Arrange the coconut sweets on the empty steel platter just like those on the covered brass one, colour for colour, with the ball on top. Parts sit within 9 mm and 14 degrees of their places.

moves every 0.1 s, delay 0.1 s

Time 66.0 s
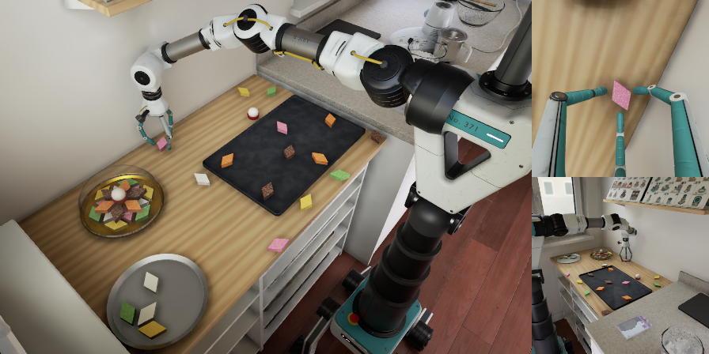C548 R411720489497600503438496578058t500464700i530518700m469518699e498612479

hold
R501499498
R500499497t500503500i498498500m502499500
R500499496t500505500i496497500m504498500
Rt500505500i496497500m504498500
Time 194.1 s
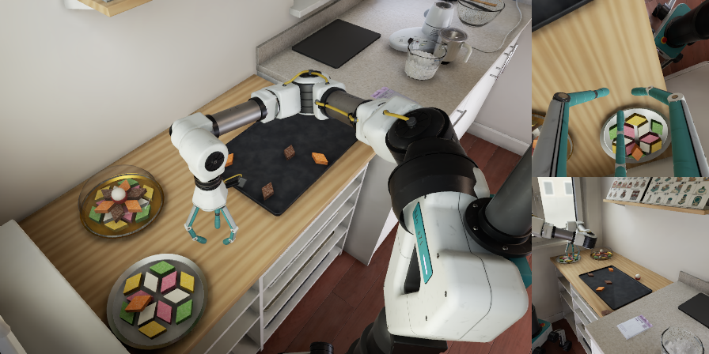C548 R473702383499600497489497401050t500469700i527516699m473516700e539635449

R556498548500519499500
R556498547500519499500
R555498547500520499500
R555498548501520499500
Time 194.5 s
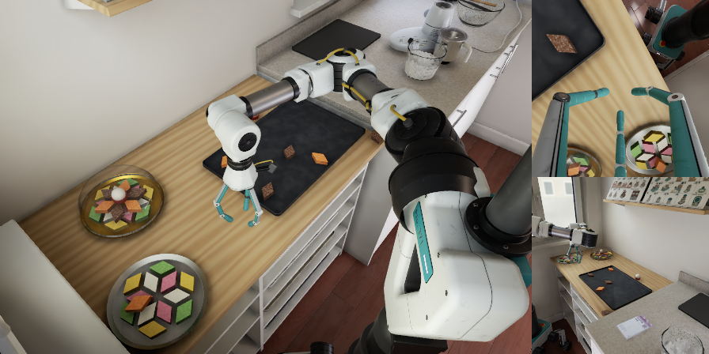C548 R490702398499600497469497405050t500469700i527516699m473516700e562623457

R555497548500520499500
R555497548500520499500
R555497547500520499500
R556498547500520499500e561434484
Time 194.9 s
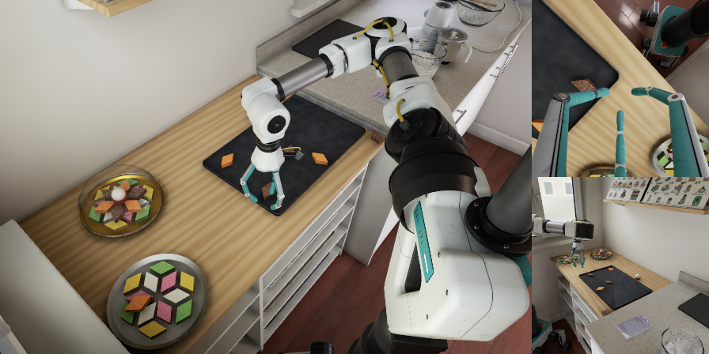C548 R507702413499600498450497414050t500469700i527516699m473516700e583603457

R557498547501520499500
R556498548501520499500
R556498548501520499500
R556498547500520499500
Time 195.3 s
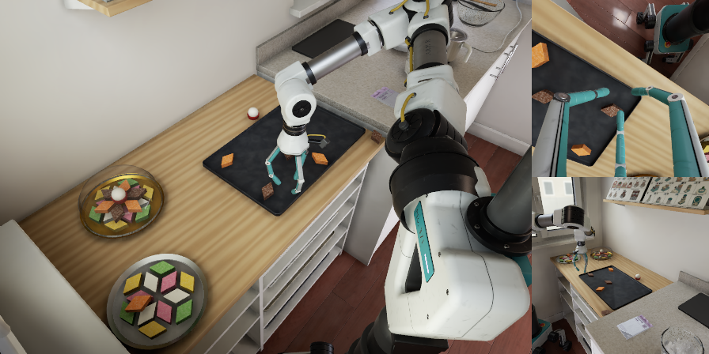C548 R524702428499600499432499426050t500469700i527516699m473516700e600584451

R556499547500520500500
R556498547500520500500e539470472
R556498546501520500500
R555499547501520499500
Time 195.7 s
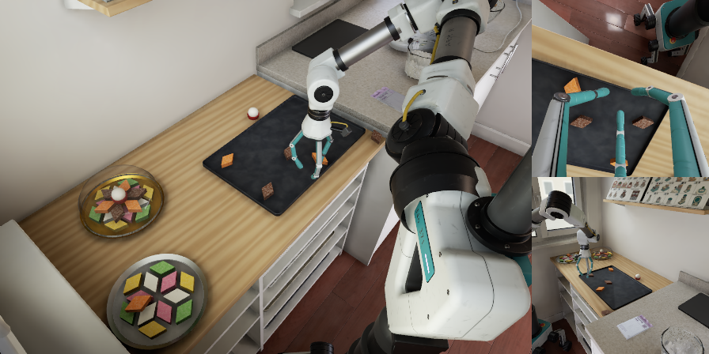C548 R541701443499600499418499442050t500469700i527516699m473516700e612573442

R555500547501520499500
R555500548500519499500e527495480
R555499548501519499500
R555498548501520500500
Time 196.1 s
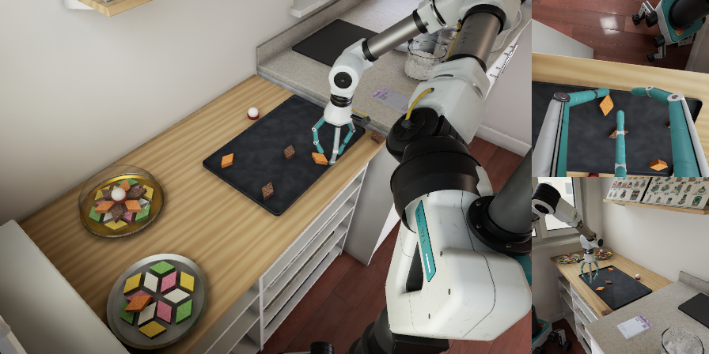C548 R558702457500600499408500461050t500469700i527516699m473516700e621569435

R555498547501520499500e523506487
R554498547501520499500
R555498547501520499500
R555499547501520499500
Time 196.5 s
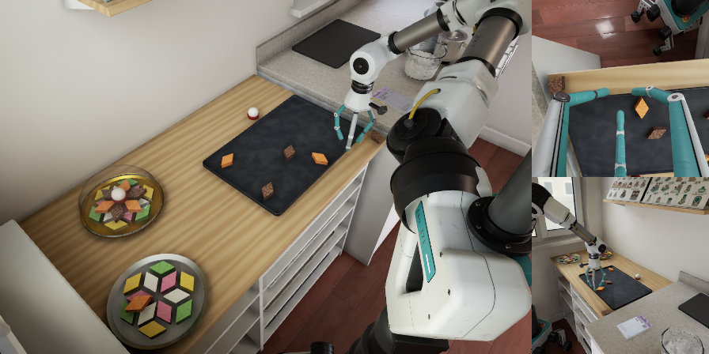C548 R575701472501600499402500481050t500469700i527516699m473516700e628570430

R554500547501519499500e513518498
R553506545500516499500
R550513542501512500500
R542520535
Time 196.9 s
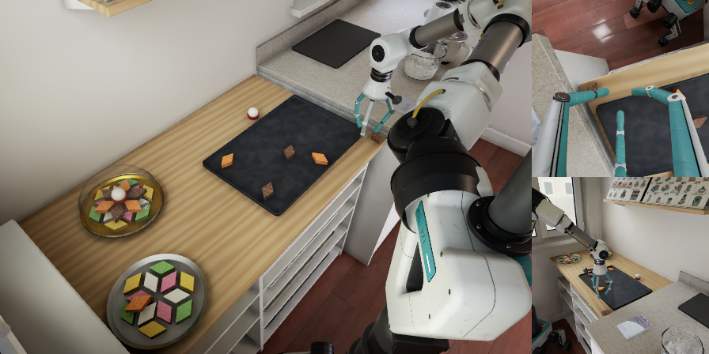C548 R591702487501600499400501500050t500469700i527516699m473516700e632575429

R532524527501504500500
R520524518
R512523512
R506519507
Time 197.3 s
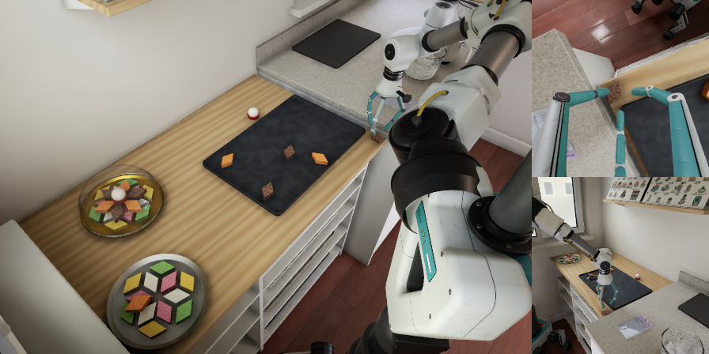C548 R601710496500600499400500505050t500469700i527516699m473516700e632583432

R503516504
R501511502
R500508502
hold
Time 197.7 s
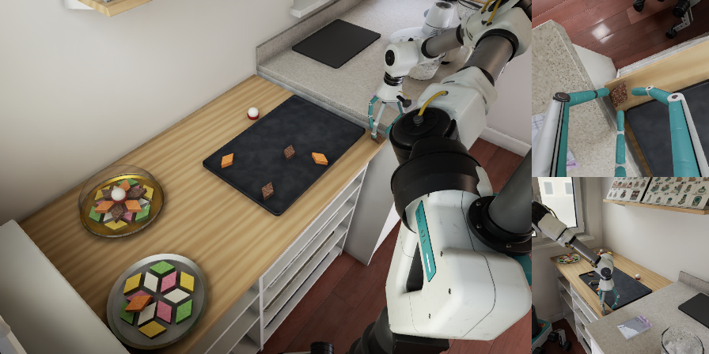C548 R603715497501600500400501505050t500469700i527516699m473516700e631586434

hold
hold
hold
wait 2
R498498498
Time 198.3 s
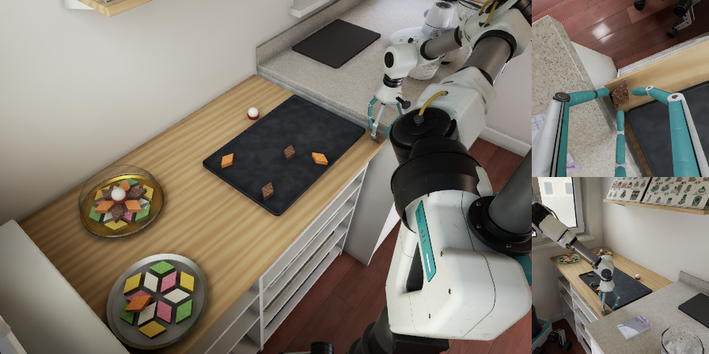C548 R603716498501600500400501505050t500469700i527516699m473516700e631586434

hold
R498498498
R498498498
hold
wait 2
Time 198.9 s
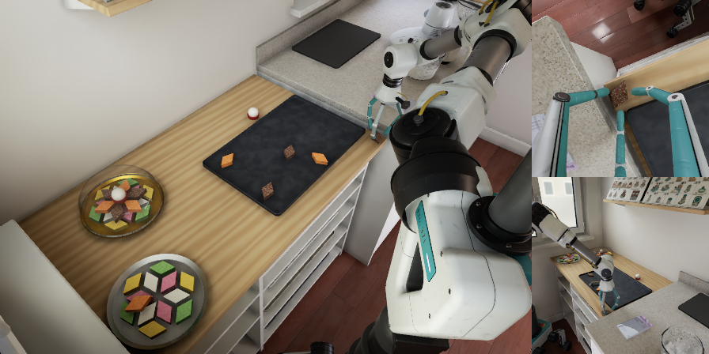C548 R602716498501600500400501505050t500469700i527516699m473516700e631586434

R500501500
R500504500
R500507501e498514506
R499509500
R499509500
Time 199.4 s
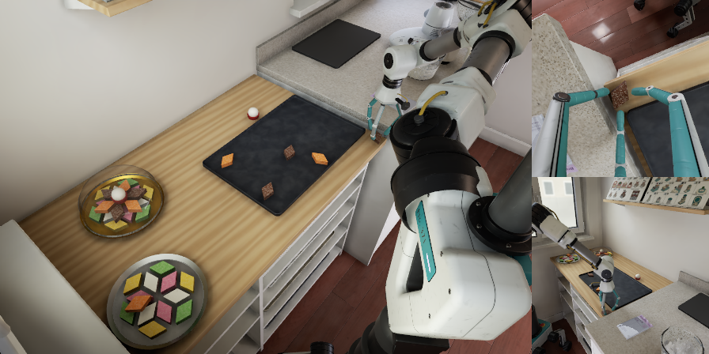C548 R603718498501600500400501505050t500469700i527516699m473516700e631588435

R500508499
hold
hold
hold
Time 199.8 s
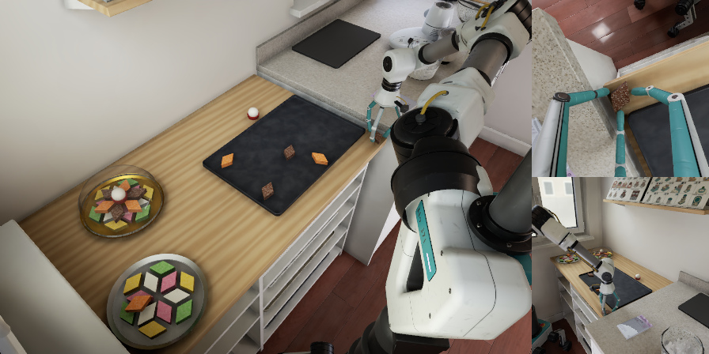C548 R603720498501600500400501505050t500469700i527516699m473516700e631589435

Rt500504500i498499500m503498500
Rt500506500i496498500m505497500
Rt500506500i496498500
Rt500506500i496498500m505497500
Rt500501500i496497500m505497500
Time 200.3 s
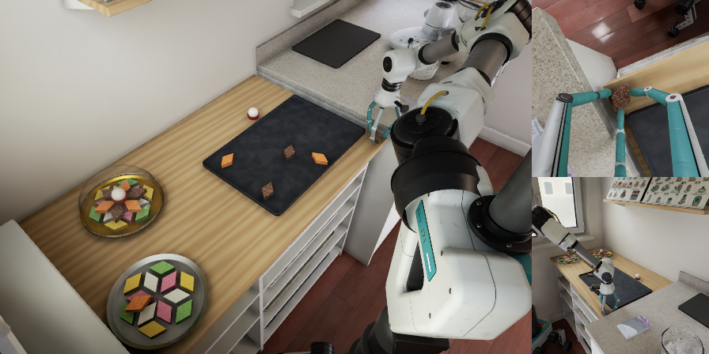C548 R603720498501600500400501505040t500475700i523514699m477514700e631589435

Rt500503499i498498499m503498499
Rt500507498i493495498m507495498
Rt500510497i492495497m508495497
hold
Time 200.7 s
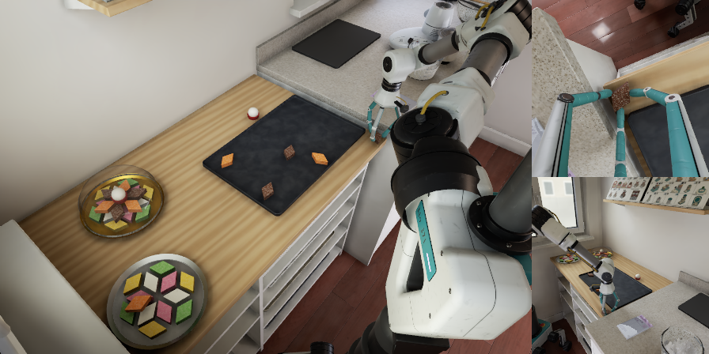C548 R603720498501600500400501505037t500476700i522513699m479513700e631589435

Rt500508498i493494498
Ri494493498m505494498
Ri494492498
hold
hold
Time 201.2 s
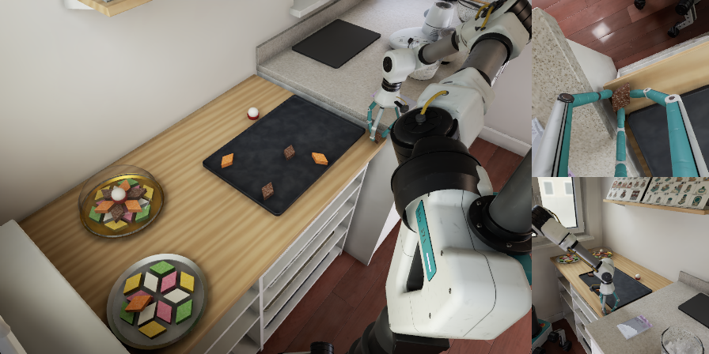C548 R603720498501600500400501505035t500476699i521514699m481513699e631589435

R498496499
R498492498
R497483497
R495474495500499500500
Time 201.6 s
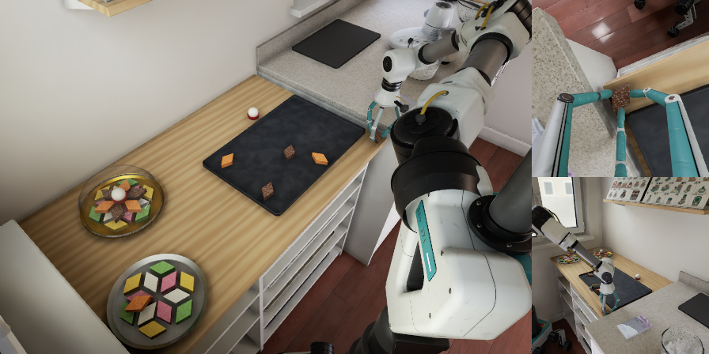C548 R603719498501600500400501505035t500476699i521514699m481513699e631588435

R488466489500495500500i495492498m504494498e503485493
R480462482500490500500
R468462473500483501500
R460466466500479501500
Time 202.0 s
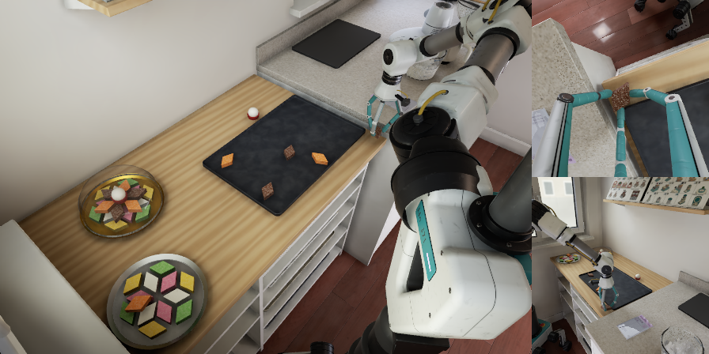C548 R599710495501600500400501499035t500476699i521513699m481512699e632580431

R454475461500475501500
R452485458501474501500m503494499e495489499
R450492457501473501500
R449496457501474501500
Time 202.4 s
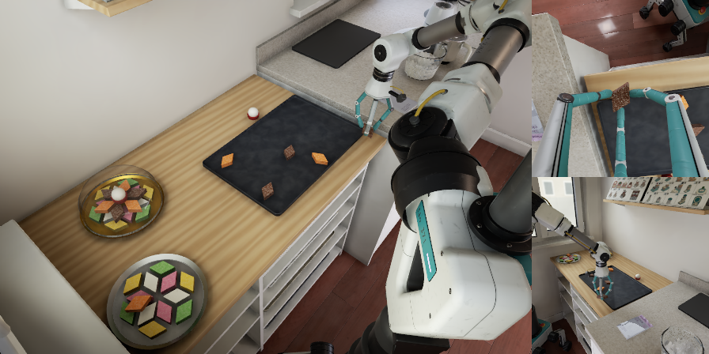C548 R586703484500600501403500474035t500476699i521513699m480512699e631574429

R449497457501473501500e489500509
R448499456500473502500
R448498456500473502500
R449498455500473502500
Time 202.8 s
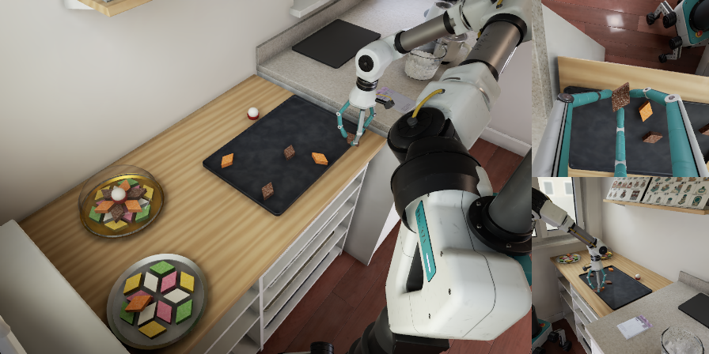C548 R570702471498600502415499448035t500476699i521513699m480512699e628573431

R449498456501474501500e481506517
R449500457501474501500
R449500457501474502500
R449500456501473502500
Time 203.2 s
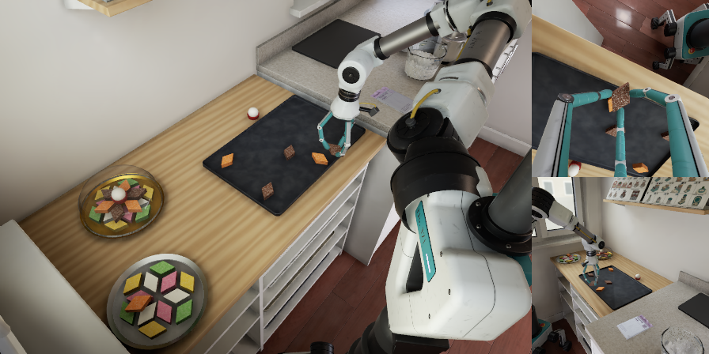C548 R554702458496600502433499426035t500476699i521513699m480512699e622574437

R449500455501473502500
R450500455502473501500i495492498m502495499e471520524
R450500456502473501500
R449499456502473502500
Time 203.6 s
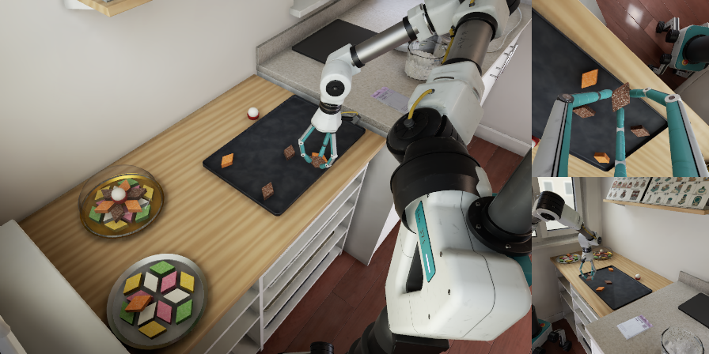C548 R539703445494600502456499410035t500476700i521513699m480511699e613579444

R449498456501473502500
R448498456501474502500
R449498457501474501500
R449498456502474501500
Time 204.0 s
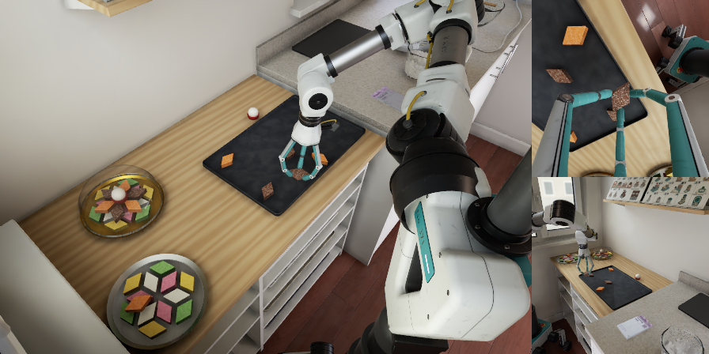C548 R523702432492600501484500401035t500476700i521513699m480511699e601588451

R452498454502473501500
R454498451503473502500
R456498449503474502500
R457497447503474502500
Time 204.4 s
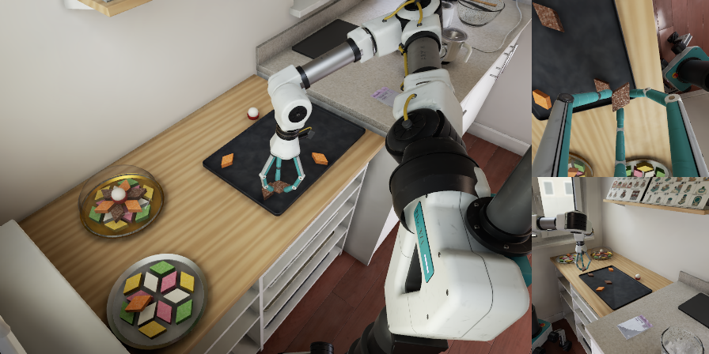C548 R508702419491600501512502401035t500476700i521513699m480511699e586602457

R458498447504474502500
R458498446504474502500e437548499
R458498447504474502500
R457498447504474501500
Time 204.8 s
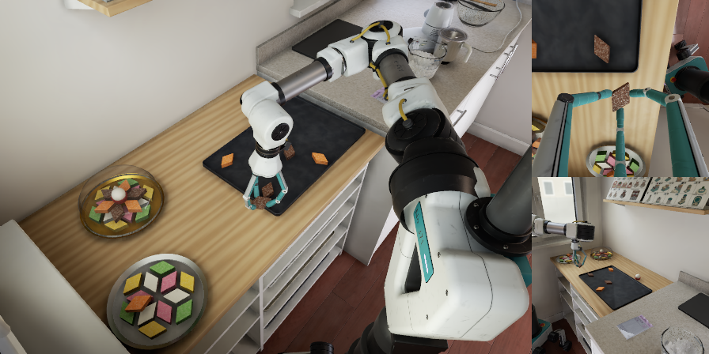C548 R494702403489599502539506408035t500476700i521513699m480511699e566618458

R457498448504473501500
R457498447504473502500
R457498447504473502500
R458498446504474502500
